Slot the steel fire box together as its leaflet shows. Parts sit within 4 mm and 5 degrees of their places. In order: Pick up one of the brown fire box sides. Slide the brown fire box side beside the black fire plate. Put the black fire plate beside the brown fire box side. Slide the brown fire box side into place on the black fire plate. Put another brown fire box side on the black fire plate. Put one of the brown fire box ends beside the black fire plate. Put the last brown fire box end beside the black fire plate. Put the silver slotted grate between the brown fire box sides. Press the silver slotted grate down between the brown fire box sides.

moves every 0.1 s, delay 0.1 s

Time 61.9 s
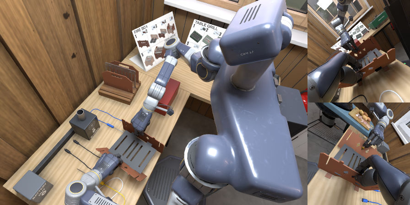C552 R504702359500600501442501419000t514540624i523552626m505554625r490543556l478542551e542643454 L478704319521592535451540423000t515459624i524446625m506446625r490457556l478459551e517671247

L501499500
hold
hold
R502497500 L502499501499500501500
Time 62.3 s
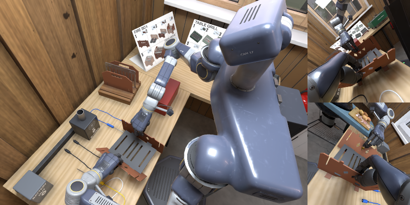C552 R503702359500600501442501419000t514540624i523552626m505554625r490543556l478542551e541643454 L478704319520592533450539422000t515459624i524446625m506446625r490457556l478459551e517671247

R502497501 L503498502498500501500
R502498502 L504498504497500502500e497497497
R503498502i498488495 L506498506496500503500e497497497
R504497503 L506498507495500504500e498498499
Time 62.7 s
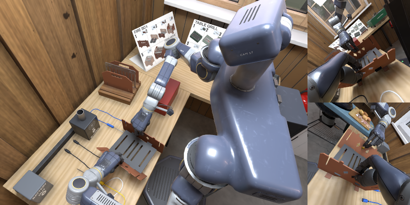C552 R504702360500600501441501419000t514540624i523552626m505554625r490543556l478542551e542643455 L479704320517594529449534421000t515459624i524446625m506446625r490457556l478459551e517671246

R504497503 L507498507495500504500e498498500
R504498503 L507499507495500504500
R503498503 L506499507495500504500
R503497503 L506499507495500503500
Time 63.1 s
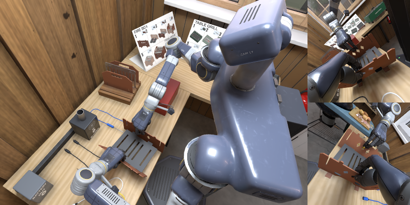C552 R505703361500600501441501419000t514540624i524552626m505554625r490543556l478542551e544642456 L481703323512597521448524418000t515459624i524446625m506446625r490457556l478459551e516670246

R503497503500501501500 L506499507495500503500
R503498502 L506500507494500504500
R503498502500500500500 L507500508494500504500
L507500508494500504500
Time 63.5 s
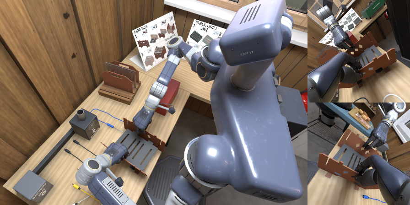C552 R505703362499600501441500419000t514540624i524552626m505554625r490543556l478542551e546642456 L483703326507599514447516417000t515459624i524446625m506446625r490457556l478459551e515669246

L507501508494500505500
L506502508494500505500
L506502507494500504500
L504501505496500503500
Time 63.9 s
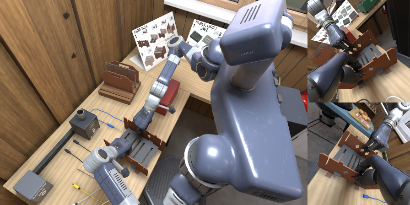C552 R506703363499600501441500419000t514540624i524552626m505554625r490543556l478542551e546642457 L485703330500600503446503416000t515459624i524446625m506446625r490457556l478459551e511668248

L502501502498500502500
L502500501499500501500
hold
hold
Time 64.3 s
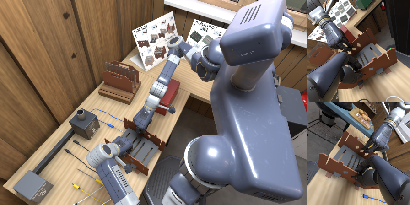C552 R506703362499600501441500419000t514540624i524552626m505554625r490543556l478542551e546642457 L486703331499600500446500416000t515459624i524446625m506446625r490457556l478459551e510667248

hold
R501500500t501511496i498494498m500494497 L501501500t501490496i499505498m500505497
Rt500499500i500499500m500499500 Lt500499500i500500501m500501500
R501500500t500499500i500502500m500502500 Lt500502500i500498500m500498500
Rt500498500i500503500m500503500 L501501500t500502500i500497500m500497500
Rt500497500i500505500m500504500 L501501500t500503500i500496500m500496500
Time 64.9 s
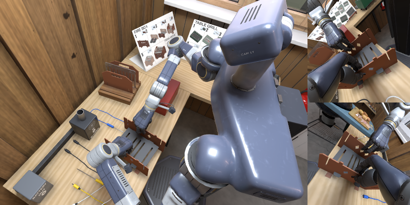C552 R506703362499600501441500419002t514537624i524554626m506555625r490543556l478542551e546642457 L485704331499600501446500416002t515462624i524445625m506444625r490457556l478459551e510668248

Rt500493500i500510500m500508500r500499502l500499501 Lt500508500i500492500m500492500r500501502l500501501
Rt501490500i500511500m500509500r500498504l500498505 Lt500510500i500492500m500492500r500504504l501502505
Rt501493500r500499503l500499504 Lt500508500r500501505
Ri500504500r500499506l501498504 Lr500503505
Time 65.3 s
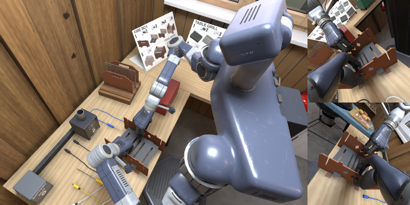C552 R506703362499600501441500419021t515529624i524565626m506564625r490541559l478540554e546642457 L486704331499600501446500416019t515470624i524436625m506436625r490459559l479461554e510668248

Rm501501500l501499504 Lr500500506
Rr500499505l501499504 Ll500500502
Rr500500502
R501497500r500500502 L501497500
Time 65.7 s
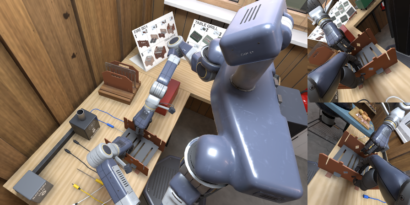C552 R506703362499600501441500419022t515528624i524566626m507565625r490540564l479539558e546642457 L486704331499600501446500416021t515472624i524435625m506435625r490460565l479461556e510668248

R501492499l500500501e496493501 L501493500r500500501l500500502
R501485500e495487503 L501486499i500499500
R501477503 L500479497e490490497
R497473513500499500500 L496472493l500500501e488487494
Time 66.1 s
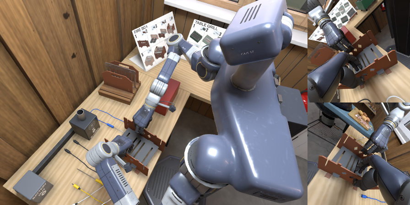C552 R505696363499600501441500419022t515528624i524566626m507565625r490541566l479539560e545637458 L485698331499600501446500416022t515472624i524435625m506435625r490460566l478461559e507665247

R492473527500498500500 L491468486500500499500e490485493
R489474539500497500500e527452515 L486466478e492483490
R486474548500496500500e536461512 L482465472e492480488
R485474551500496500500 L481466470e493479488
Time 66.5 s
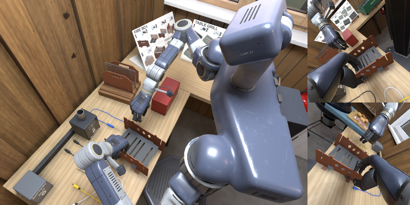C552 R500685379499600501445500417022t515528624i524566626m507565625r490541566l479539560e556618464 L479683321499600501446500416022t515472624i524434625m506435625r490460566l478461559e504658243

R486475550499496499500 L482467471499499499500e493479489
R487477550499496499500 L485473476
R486479550500495500500 L489482484e495484493
R486483551500495500500 L495491491e497486494
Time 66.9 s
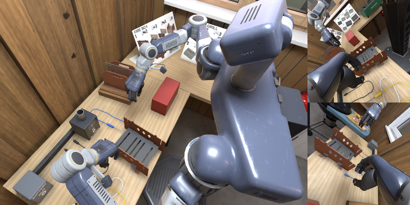C552 R492674402499600500450500413022t515528624i524566626m507565625r490541566l479539560e569617466 L473671311500600500447501415022t515472624i524434625m506435625r490460566l478461559e502650238

R485487553500496499500 L499497496
R485491553501496499500
R484496553501495500500e490504500
R484500554500495500500e485503499
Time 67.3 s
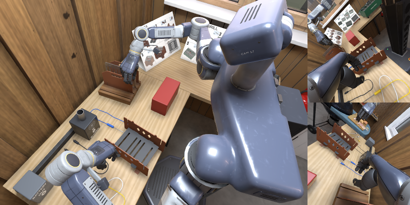C552 R485670422500600500455500411022t515528624i524566626m507565625r490541566l479539560e570619466 L472671310500600500447500415022t515472624i524434625m506435625r490460566l478461559e502648237

R484502555501495500500e480504499
R484506555501496500500e475503498
R484509554501496499500e469504496
R484508552501496500500e465501494
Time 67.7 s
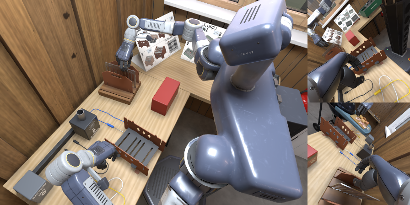C552 R477672447500600500461499408022t515528624i524566626m507565625r490541566l479539560e562621465 L472671310500600500447500415022t515472624i524434625m506435625r490460566l478461559e502648237

R485509548501496500500e461501491
R488507540501497500500
R492505528501498500500
R496503517 L501499499
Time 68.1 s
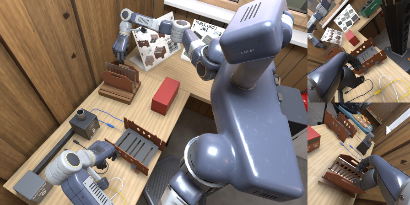C552 R470676466500600499466499406022t515528624i524566626m507565625r490541566l479539560e546622461 L472671310500600500447500415022t515472624i524434625m506435625r490460566l478461559e502648237

R499500507502499500500
hold
hold
hold
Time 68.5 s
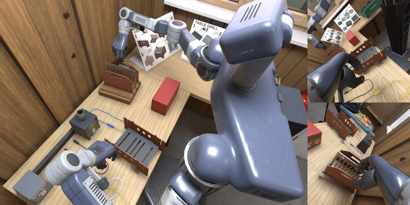C552 R469676470500600500467500405022t515528624i524566626m507565625r490541566l479539560e541621459 L472671310500600500447500415022t515472624i524434625m506435625r490460566l478461559e502648237

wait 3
L500499499
hold
L501500499
hold
R501500499
R501502499
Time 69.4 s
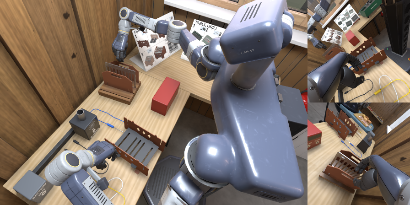C552 R469676470500600501467501405022t515528624i524566626m507565625r490541566l479539560e541621459 L472671310500600500447500415022t515472624i524434625m506435625r490460566l478461559e502648237

R501506499
R501513499
R501519499
R502522500
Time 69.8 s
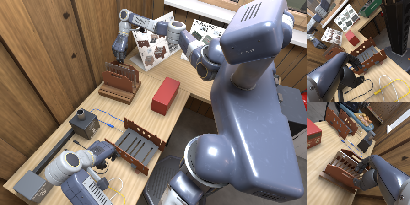C552 R469680470500600501467500406022t515528624i524566626m507565625r490541566l479539560e541623459 L472671310500600500447500415022t515472624i524434625m506435625r490460566l478461559e502648237

R502522500
R502517499
R502510499500500500500
R502505499
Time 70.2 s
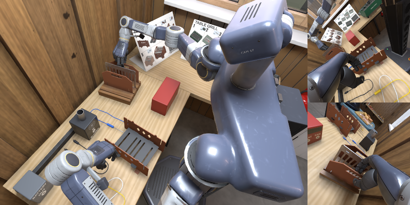C552 R469689470500600500467500405022t515528624i524566626m507565625r490541566l479539560e539628457 L472671310500600500447500415022t515472624i524434625m506435625r490460566l478461559e502648237

R501501499
hold
Rt500503500i500496500m500497500
Rt500505500i500494500m500495500
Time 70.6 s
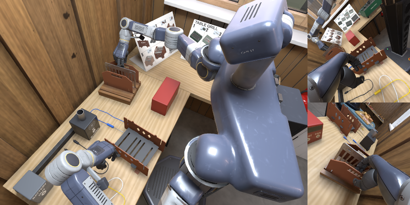C552 R470691470500600500467500405022t515528624i524566626m507565625r490541566l479539560e539629457 L472671310500600500447500415022t515472624i524434625m506435625r490460566l478461559e502648237

Rt500505500i500494500m500495500
Rt500505500i500494500m500495500
Rt500505500i500494500m500495500
Rt500505500i500494500m500495500
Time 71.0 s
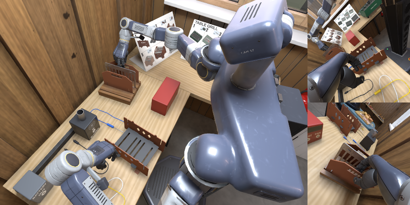C552 R469690470500600500467500405011t515533624i524559626m507560625r490541566l479539560e539629457 L472671310500600500447500415022t515472624i524434625m506435625r490460566l478461559e502648237

Rt500505500i500493500m500495500
Rt500505500m500495500
Rt500505500i500496499m500495500
Rt500502499m500499499
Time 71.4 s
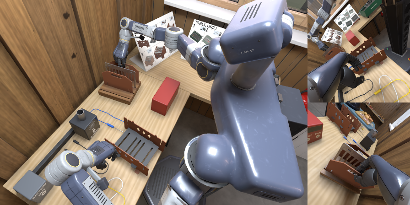C552 R469690470500600500467500405000t515539625i524552626m507554626r490541566l479539560e539629457 L472671310500600500447500415022t515472624i524434625m506435625r490460566l478461559e502648237

Rt501509497i498493498m499496498r500500499l500501499
Rt502517493i498492497m499494496r500500497l501500497
Rt503522491i497491496m499492496
R501495498t502520492i497490496r500500497l501500497
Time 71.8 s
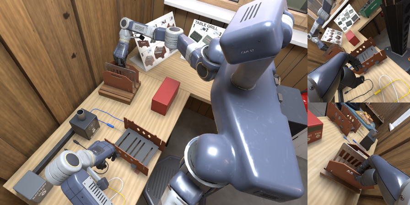C552 R470691470500600500467500405000t515541624i524549625m506550624r490541565l479539558e539629457 L472671310500600500447500415022t515472624i524434625m506435625r490460566l478461559e502648237

R502491498t502518493i497489496r500500497l501500497
R501482498
R501474498i496488495r500500497l500500498e499485503
R501469498t501519492i495489496r500501497l500500498
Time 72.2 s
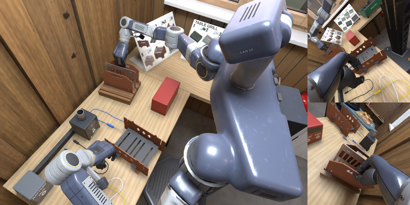C552 R469686470500600500467500406000t516541624i525549625m506548623r490540561l480539555e540625458 L472671310501600500447500415022t515472624i524434625m506435625r490460566l478461559e502648237

R502469498
R501476498t502520492m499494497r500501497l500501498
R501485499
R501492499
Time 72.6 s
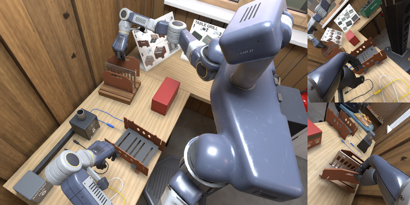C552 R469677470500600501467500405000t514542624i523548625m506549624r490541558l479539553e541622459 L472671310500600500447500415022t515472624i524434625m506435625r490460566l478461559e502648237

Rr500501499l500501499
R502497498
hold
hold
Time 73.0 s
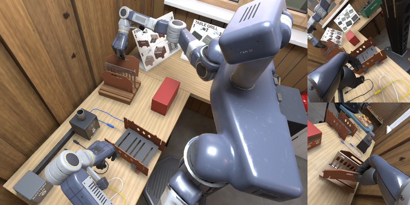C552 R469675470500600500467500405000t514543624i523548625m505549624r490542556l479541551e541621459 L472671310501600500447500415022t515472624i524434625m506435625r490460566l478461559e502648237

hold
Re495505499
hold
R501493498
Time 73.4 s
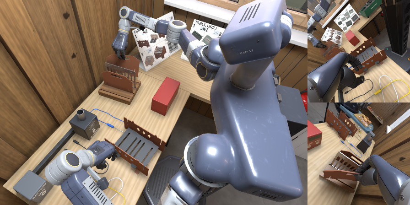C552 R469675470500600500467500405000t514543624i523548625m505549624r490542556l479541551e541622459 L472671310500600500447500415022t515472624i524434625m506435625r490460566l478461559e502648237

R501486498
R502476498
R502462498
R501451498
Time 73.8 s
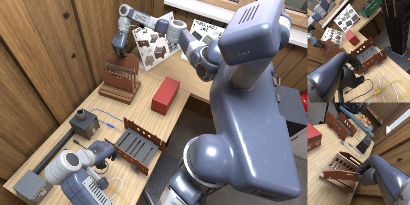C552 R469669470500600500467500405000t514543624i524548625m505549624r490542556l479541551e541618460 L472671310500600500447500415022t515472624i524434625m506435625r490460566l478461559e502648237

R501448497
R502448497
R502449495500499500500
R504453491500498500500
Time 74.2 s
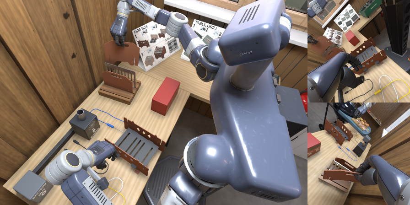C552 R469650470500600500467500405000t514543624i524548625m505549624r490542556l479541551e540611459 L472671310500600500447500415022t515472624i524434625m506435625r490460566l478461559e502648237

R506460486500498500500
R508468480500497499500
R510475474500495499500
R511482469500494500500
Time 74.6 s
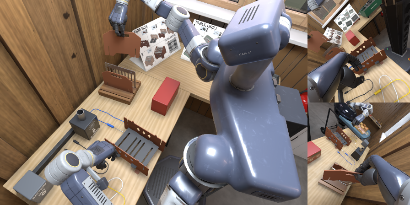C552 R471633465500600501471501404000t514543624i524548625m505549624r490542556l479541551e540603458 L472671310501600500447500415022t515472624i524434625m506435625r490460566l478461559e502648237

R513489463500493500500
R515495458500491500500
R516500454500490499500e514503505
R516503451499490499500e512500504
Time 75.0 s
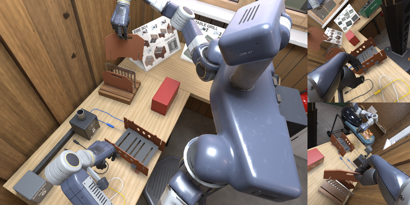C552 R477628450500600502482502402000t514543624i524548625m505549624r490542556l479541551e547605461 L472671310501600500447500415022t515472624i524434625m506435625r490460566l478461559e502648237

R516505450499490499500e508504502
R516506450499490499500e503507501
R516505451499491499500e500506501
R515504451499491500500e496505500
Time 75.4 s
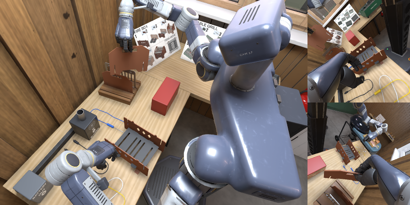C552 R484631428502600502497502400000t514543624i524548625m505549624r490542556l479541551e551606462 L472671310501600500447500415022t515472624i524434625m506435625r490460566l478461559e502648237

R516506450499490500500e491506498
R516507450499490500500e488505497
R516507452499490499500e486503496
R516508452500490499500e483503495
